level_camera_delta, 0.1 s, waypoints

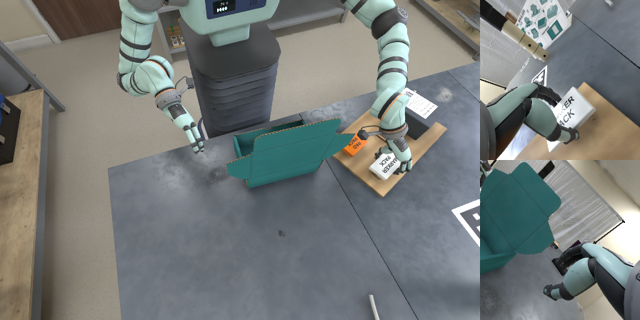R -126 550 344, 23 88 -41, 45 -47 -76, 40, tips 12 13 104, 18 66 105, 3 65 105. L 432 668 343, 5 100 4, -66 0 75, 52, tips 13 -6 105, 18 -71 105, 3 -71 105. Base. Camera 1483, -1 88 47, 100 2 0

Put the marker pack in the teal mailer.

R499500500500500500501t499500500i500500500m500500500 L485476522500499500486t501480498i500513499m500508499 B500501500
